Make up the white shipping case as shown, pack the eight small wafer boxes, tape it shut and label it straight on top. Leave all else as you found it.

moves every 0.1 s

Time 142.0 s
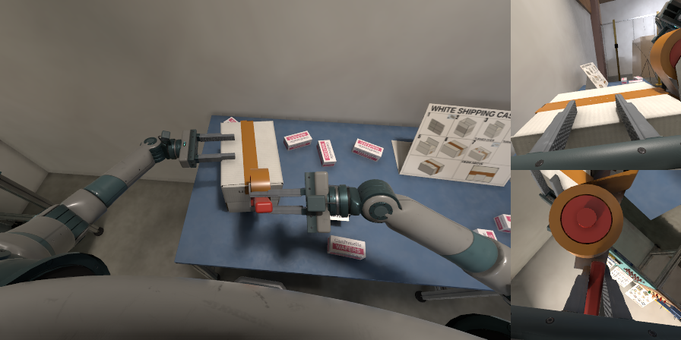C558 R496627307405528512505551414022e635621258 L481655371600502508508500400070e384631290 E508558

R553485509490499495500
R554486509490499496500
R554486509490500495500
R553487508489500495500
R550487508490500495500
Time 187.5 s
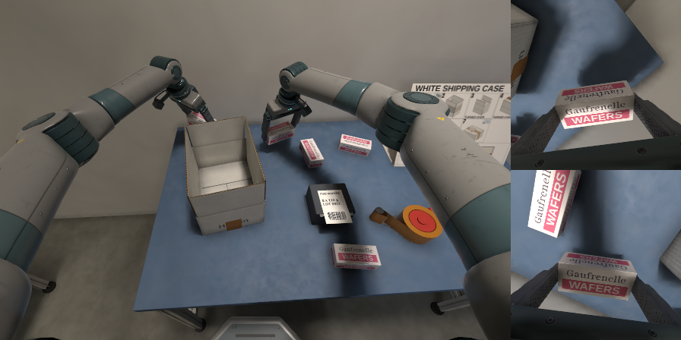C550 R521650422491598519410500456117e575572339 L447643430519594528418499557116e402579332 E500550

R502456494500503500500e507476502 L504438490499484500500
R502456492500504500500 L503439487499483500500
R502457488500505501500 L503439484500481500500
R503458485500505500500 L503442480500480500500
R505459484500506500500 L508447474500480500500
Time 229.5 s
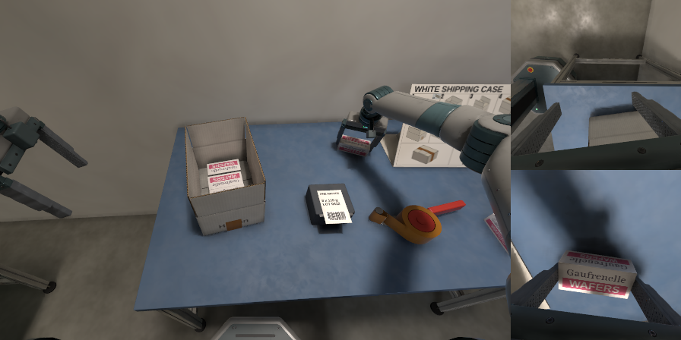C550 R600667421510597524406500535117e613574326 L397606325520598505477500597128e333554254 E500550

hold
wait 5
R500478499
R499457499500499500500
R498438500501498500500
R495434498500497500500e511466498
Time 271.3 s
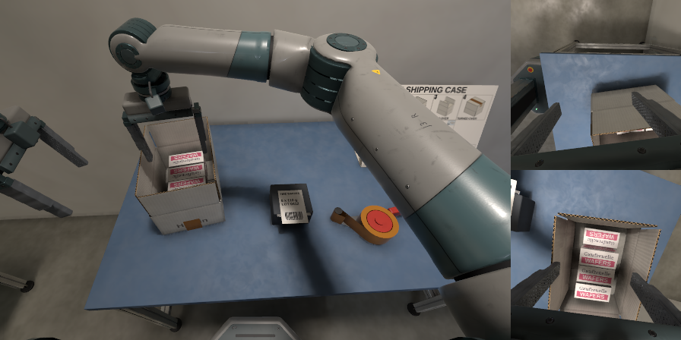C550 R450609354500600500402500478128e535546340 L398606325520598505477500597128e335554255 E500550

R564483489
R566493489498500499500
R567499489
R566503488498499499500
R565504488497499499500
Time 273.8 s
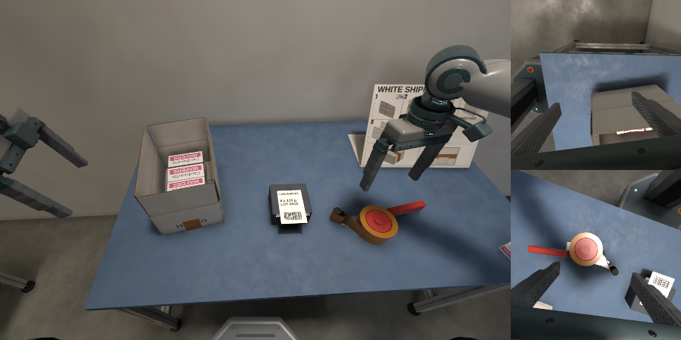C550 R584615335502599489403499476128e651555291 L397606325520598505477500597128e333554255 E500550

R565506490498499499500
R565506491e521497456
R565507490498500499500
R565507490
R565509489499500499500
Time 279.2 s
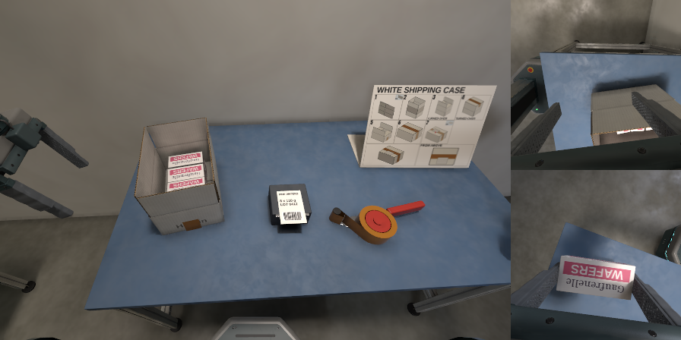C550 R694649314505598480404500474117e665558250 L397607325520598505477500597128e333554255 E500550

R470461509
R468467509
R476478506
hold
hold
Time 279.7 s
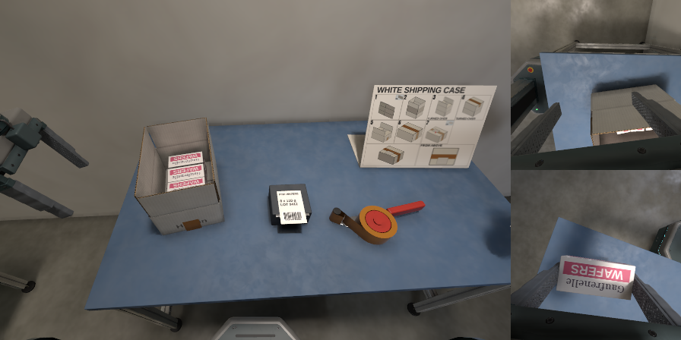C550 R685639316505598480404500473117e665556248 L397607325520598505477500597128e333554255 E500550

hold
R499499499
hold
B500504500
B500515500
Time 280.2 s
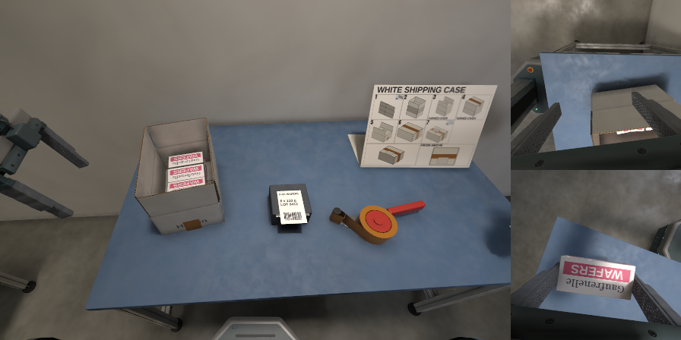C550 R684640316505598480404499474117e665556248 L397607325519598505477500597128e333554255 E500550

B500531500
B500545500
B500554500
R496495499 B500555500
B500549499
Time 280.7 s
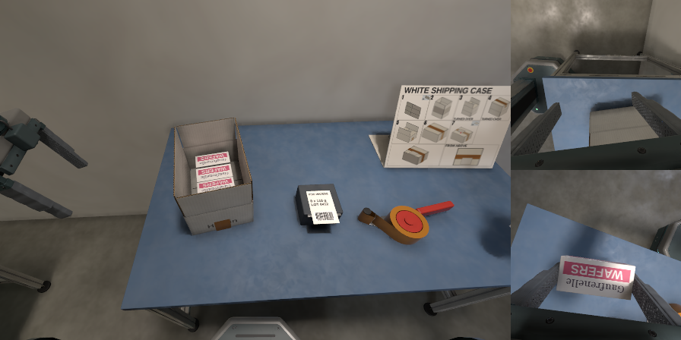C550 R685638316506598480404500473117e669556248 L397608325520598505477500597128e337554255 E500550

B500538499
B500522500
hold
hold
hold
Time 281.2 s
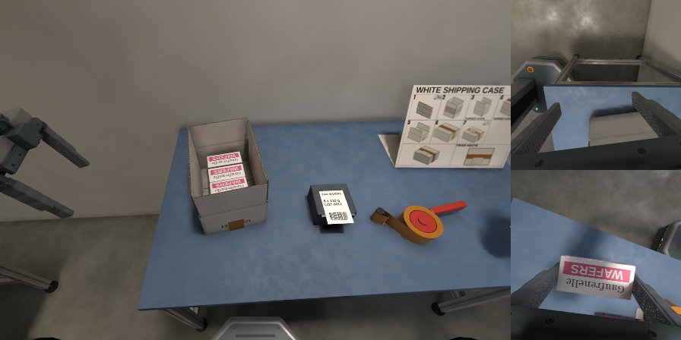C550 R684640316505598480404499474117e665556248 L398607325520598505478500597128e333554255 E500550

hold
hold
hold
hold
hold
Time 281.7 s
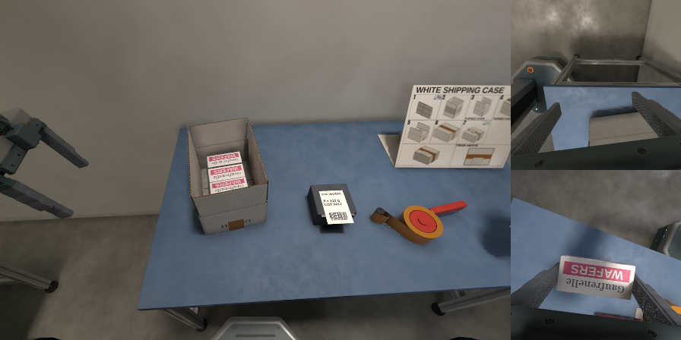C550 R684639316505598480404500474117e665556248 L397607325520598505477500597128e333554255 E500550

hold
R479491502
R457483505
R441477507
R438476507
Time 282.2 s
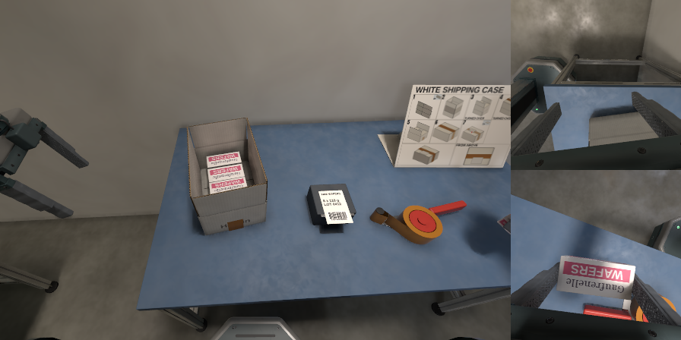C550 R674636318506598480404500473117e665555247 L397607325520598505477500597128e333554255 E500550

R437476506
R436476507500501501500
R434477507
R433478508
R434480507
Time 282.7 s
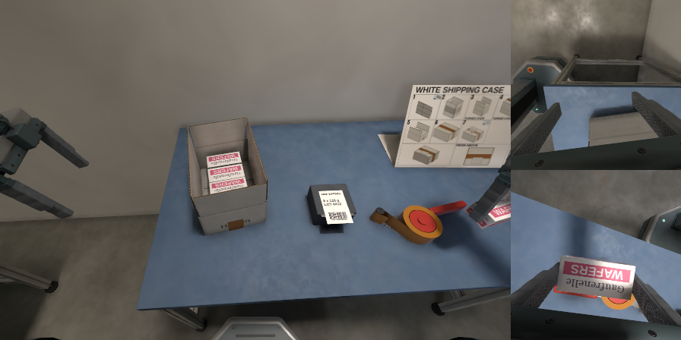C550 R645626321506598481403501474117e665555252 L397607325520598505477500597128e333554255 E500550

R434481507
R435482507e493503535
R433482507499501501500
R434482507
R434483506
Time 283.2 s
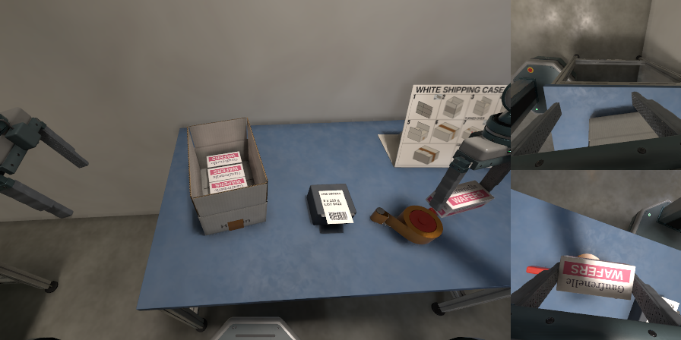C550 R618618325505598480403500475117e662557266 L397607325520598505477500597128e333554255 E500550

R435484506
R435485505
R434486505e477501552
R433486506500501500500
R432486506e470493555
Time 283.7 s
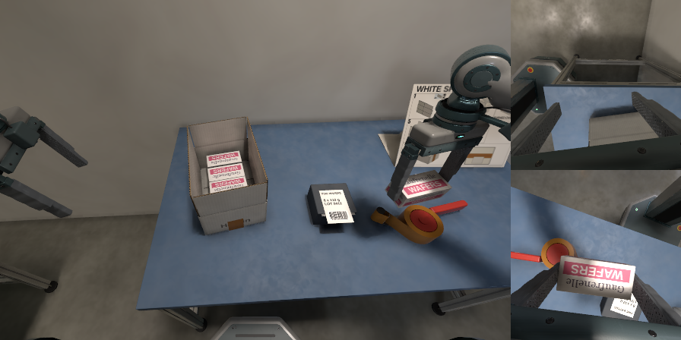C550 R593613327505598480403500475117e654557286 L397606325520598505477500597128e333554255 E500550

R433486506e467488554
R435487506 Le500498501
R436489507e462484551
R436490507e459480548
R436489508
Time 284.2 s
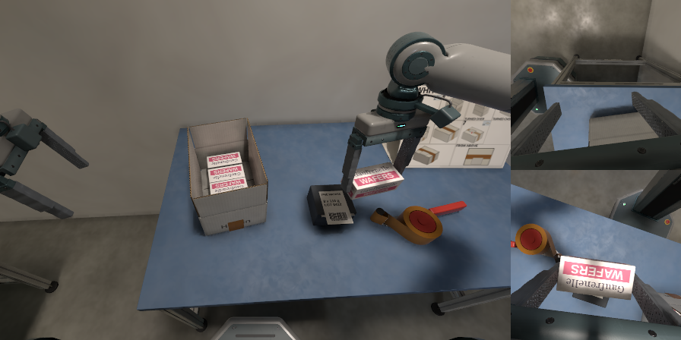C550 R564609331506598480403501476117e639553308 L397607325520598505477500597128e333554254 E500550

R435490507
R435489507500501501500
R435490508
R436491507
R434492507
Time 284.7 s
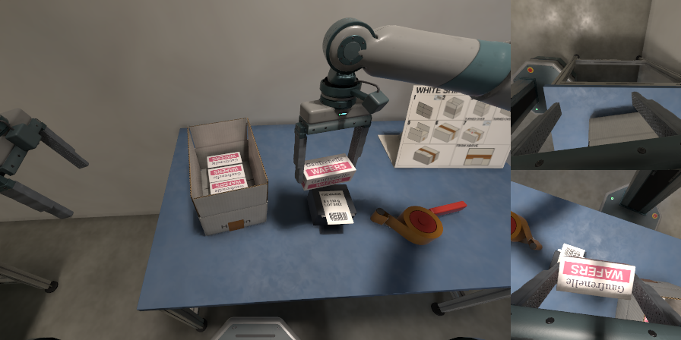C550 R536605334505598479403500477117e617548326 L397607325520598505477500597128e334554254 E500550

R433492506
R432492507e437491529
R433492507
R434492507501501501500
R435494508
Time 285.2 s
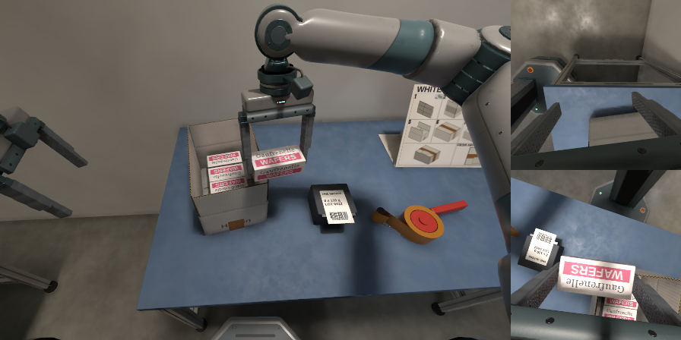C550 R508601337505598479403500477117e591544338 L398606325520598505477500597128e334554254 E500550

R435497507
R436503507
R442514505
R451528503
R469544501
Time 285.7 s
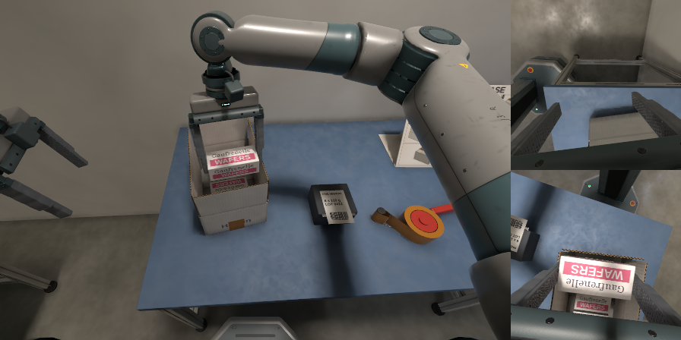C550 R484606340505598479403500477117e567546343 L398606325520598505477500597128e334554255 E500550

R485556500e484532502 Le500500502
R497563500
R503565500
R504566500
R503563500
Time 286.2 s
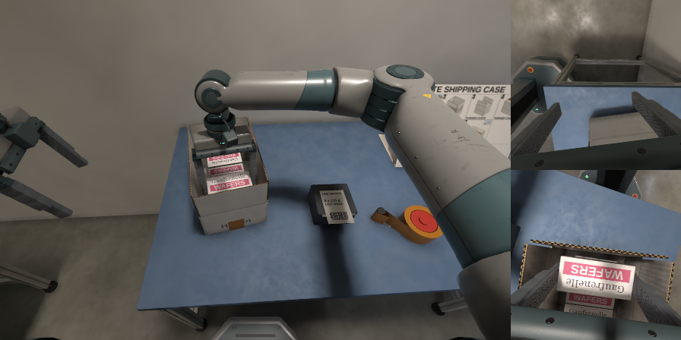C550 R482633340504598480403500478117e563560343 L398606325520598505477500597128e334553255 E500550

R502545499
R501524499
R501506499501500500500
hold
hold
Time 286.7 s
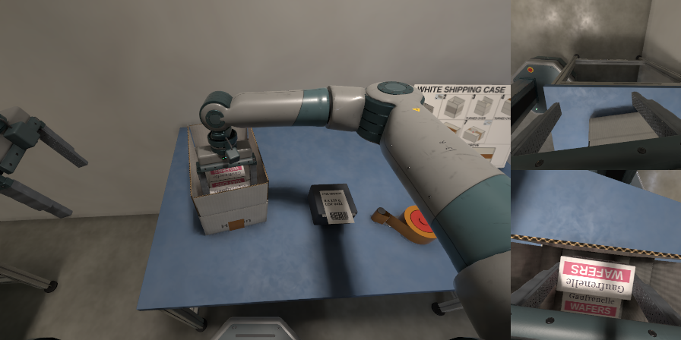C550 R482642340505598480403500478117e563568342 L398606325520598505477500597128e334553255 E500550

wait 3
R502499499
hold
hold
R502513499
R501527499
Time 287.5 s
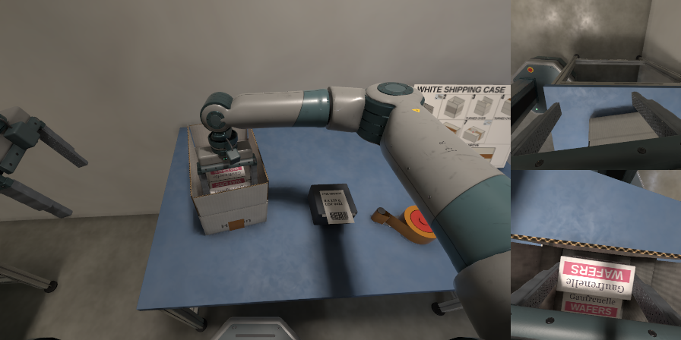C550 R482642341505598480403500478117e563568342 L398606325520598505477500597128e334553255 E500550

R501534498e496519496
R500530498
R501520499
R501513498
R501506499
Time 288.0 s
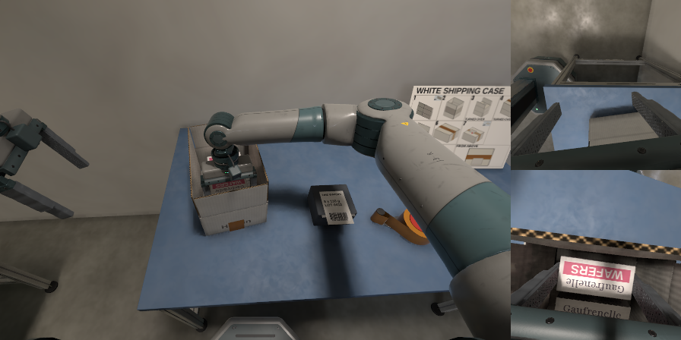C550 R482655340505598480403500478117e562576340 L398607325520598505477500597128e334554254 E500550

hold
hold
hold
R501499499500500500515
hold
hold
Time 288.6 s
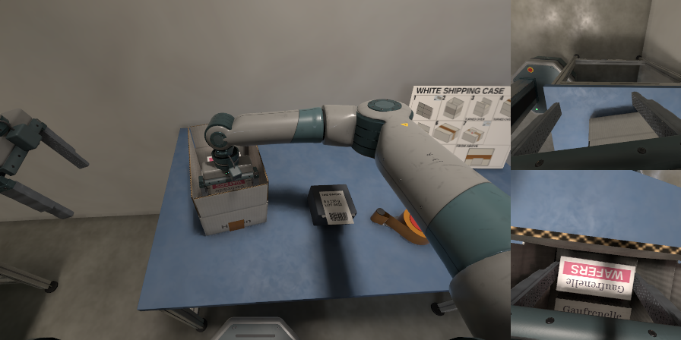C550 R482656340504598480403500478128e562576340 L398607325520598505477500597128e334554254 E500550

hold
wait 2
R501478499
R501456498
R500438499
R500434499e500460506
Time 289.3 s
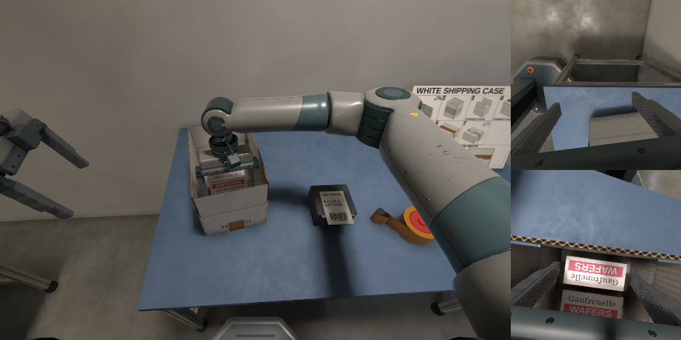C550 R482642340504598480403500478128e563570341 L398607325520598505477500597128e334554254 E500550

R501433500
R501435500
R501439499500498500500
R501445499501495501500 L501499502500500500487
R502459499502489502500 L502499516
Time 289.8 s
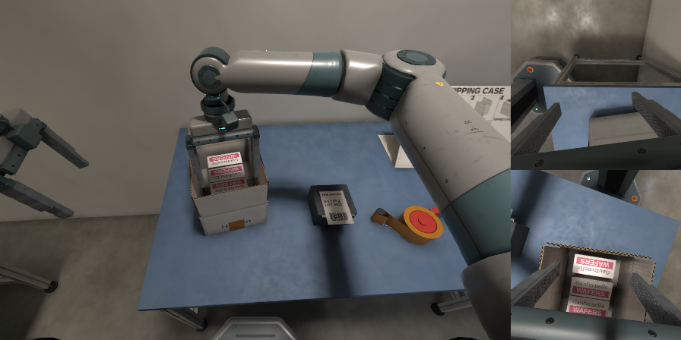C550 R482617341504598481403499475128e564554343 L398607325520598505477500597116e334554255 E500550

R503474500502484504500 L503500533500500500473
R504485501503480505500 L504501546
R505491502503479506500 L506502551500500500485
R505493502503478506500 L508502551
R505493501503478505500 L510501550501500501485
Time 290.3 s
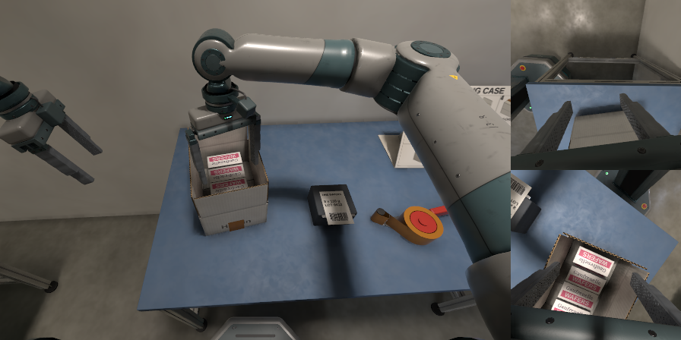C550 R483611341502599486415494448128e566551342 L400608344521598504478501597073e338557270 E500550

R506493501504478505500 L511502550
R506494501504478505500 L513503551501500501483
R506495501504478506500e511499499 L516505550
R506496501503478506500 L518506548501500500482
R507496501503478506500 L519508546
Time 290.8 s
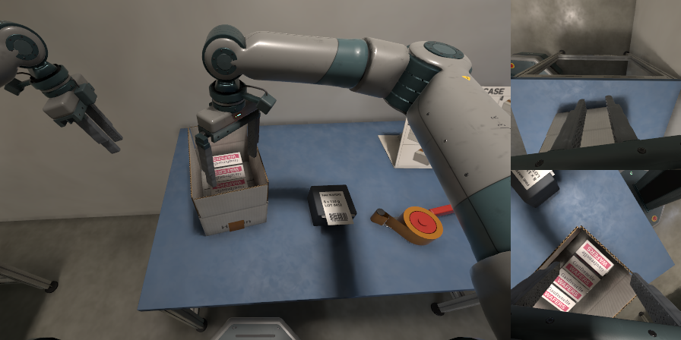C550 R485610342497600491436492424128e571551342 L405611365521598504478501598036e347561289 E500550

R507497501503478506500 L520509545501500501482
R507498501504478506500 L522509545
R507499501504478506500 L525508544501500501489
R507500501504478505500 L528509542
R508499502504478505500 L530509540501500500495e534503537
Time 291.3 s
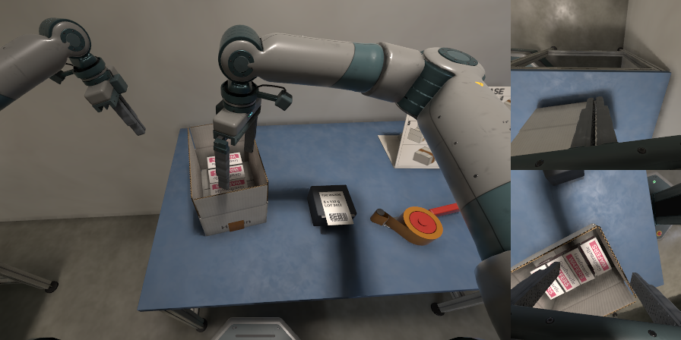C550 R488610343491599495464492407128e577553341 L414615384520598504478501598000e359564306 E500550

R508500502504478505500 L534511537
R508500501503478506500e517506497 L537511534
R509500501503478506500 L541512530
R508500501503478506500 L543513526
R507501501504478506500 L545512521
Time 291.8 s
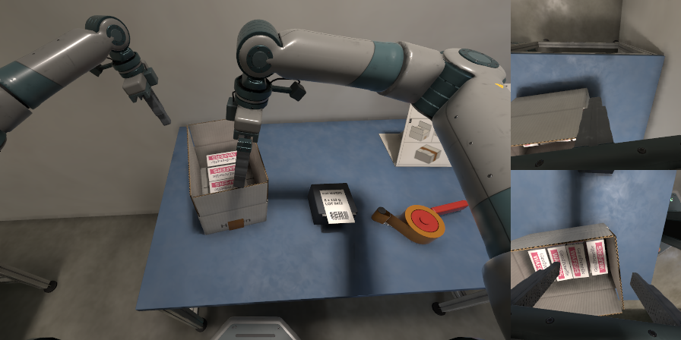C550 R491608344485599496496495400128e584553340 L430618397520598504478501598000e374564319 E500550

R506502501504479506500 L547511516e536503524
R504507500503480505500 L549508510
R503515499503483504500 L551505505
R501531499502488503500 L551504500
R500543499 L548503498
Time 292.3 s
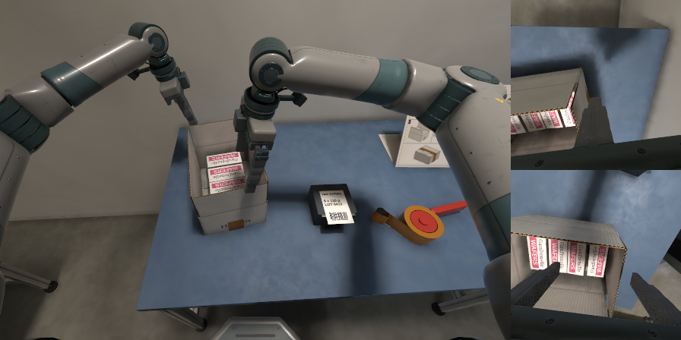C550 R492615345480598495521500402128e588559338 L450623401520598504478500598000e387566328 E500550

R500536499 L535501498
R500521499
hold
hold
hold
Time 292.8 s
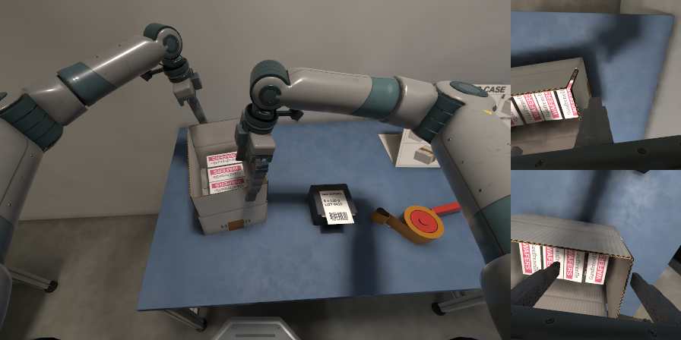C550 R491623345479598495522500402128e589566338 L457623401520598504478500598000e392567330 E500550

hold
R500499502 L503499492
R500498505 L504498485
R499497508 L506499477
R498497509 L506500474
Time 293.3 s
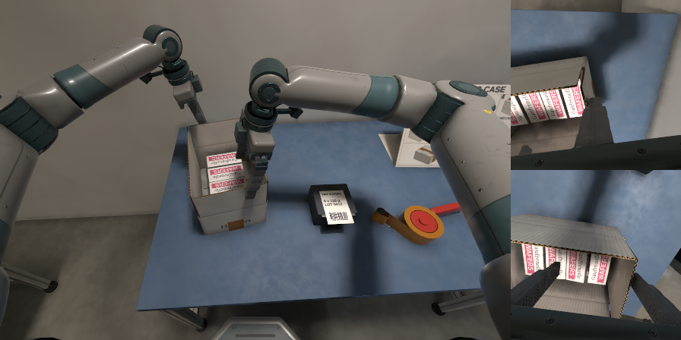C550 R491622346479598495522500402128e588565338 L458623396520598505478500598000e390567329 E500550

R498498511 L507502473
R497500513 L507504472
R497501515 L507508472
R496503518 L508511471e492506494
R496506521 L508515473
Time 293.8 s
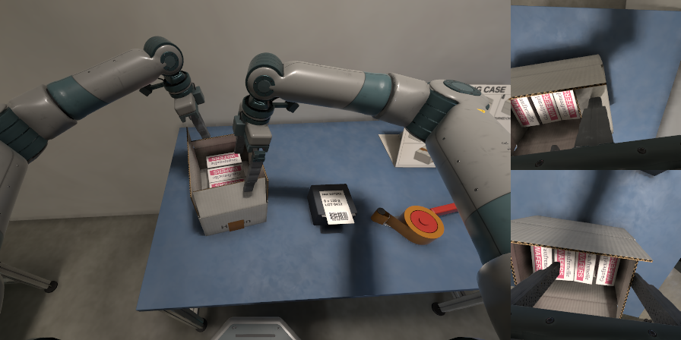C550 R490623352480598494522499403128e586565338 L460626387520598506478499597000e385570326 E500550

R495509523 L507518474
R495513524 L505522477
R496516523 L505526480
R496519520 L504528484
R497521518 L503528487
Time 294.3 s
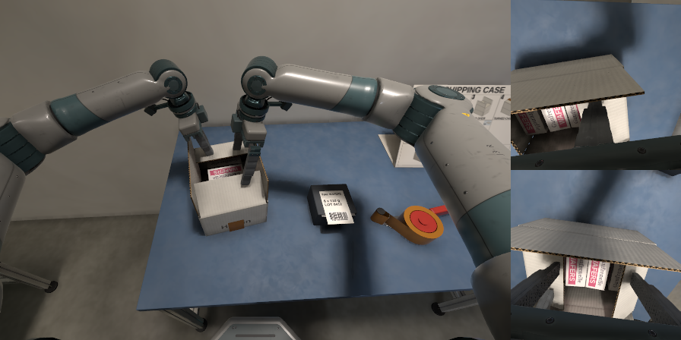C550 R488629362480598494522499402128e582568339 L462636379520598505478499598000e382575323 E500550

R498524515 L502524491
R498525512 L502519493
R499525508 L501512496
R500522504 L501507497
R500518502
